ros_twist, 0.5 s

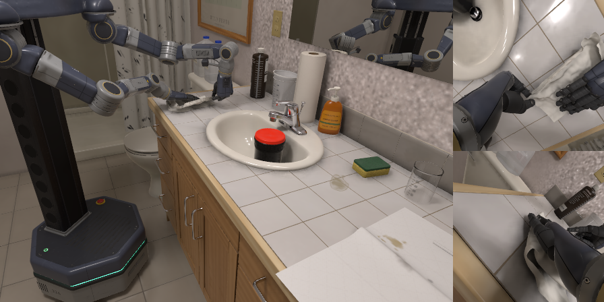R 333 376 764, 17 20 -97, 39 89 25, 31, tips 56 104 74, 27 145 95, 4 153 102, -18 145 98, -40 123 85. L 480 428 844, -57 51 -65, -44 48 76, 0, tips 15 -40 125, 18 -53 126, 6 -45 62, -10 -42 56, -22 -42 51. Camera 967 -859 1324, -27 83 -49, 94 33 3

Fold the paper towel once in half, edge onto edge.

right_twist: {linear: {x: 0.000, y: 0.000, z: 0.000}, angular: {x: 0.00, y: 0.00, z: 0.00}}
right_gripper: {position: 0.029}
right_thumb: {thumb_x: 0.000, thumb_y: 0.000, thumb_z: 0.000}
right_index: {index_x: 0.000, index_y: 0.000, index_z: 0.000}
right_middle: {middle_x: 0.000, middle_y: 0.000, middle_z: 0.000}
right_ring: {ring_x: 0.000, ring_y: 0.000, ring_z: 0.000}
right_little: {little_x: 0.000, little_y: 0.000, little_z: 0.000}
left_twist: {linear: {x: -0.022, y: 0.018, z: 0.032}, angular: {x: 0.43, y: 0.39, z: 0.00}}
left_gripper: {position: 0.000}
left_thumb: {thumb_x: 0.000, thumb_y: 0.000, thumb_z: 0.000}
left_index: {index_x: 0.000, index_y: 0.000, index_z: 0.000}
left_middle: {middle_x: 0.000, middle_y: 0.000, middle_z: 0.000}
left_ring: {ring_x: 0.000, ring_y: 0.000, ring_z: 0.000}
left_little: {little_x: 0.000, little_y: 0.000, little_z: 0.000}
